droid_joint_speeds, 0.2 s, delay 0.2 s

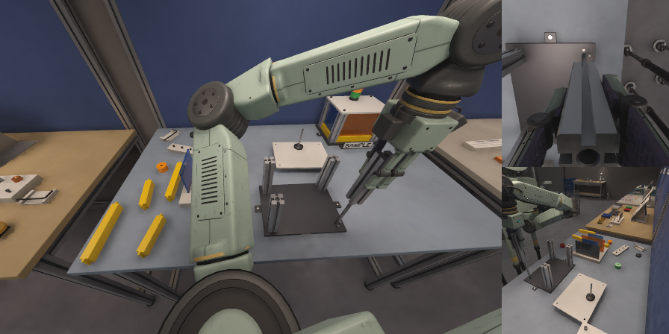R joints 2 112 60 107 57 110 -19, 402 -342 234, -2 1 -100, -98 22 2, 30. Torso joints 618. Base. Camera 234 -22 501, 69 -19 -70, -27 -96 0

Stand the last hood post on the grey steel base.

[-0.06, -0.22, 0.28, 0.35, 0.26, -0.28, -0.08, 0.83, 0.001, 0.000, 0.000, 0.00]
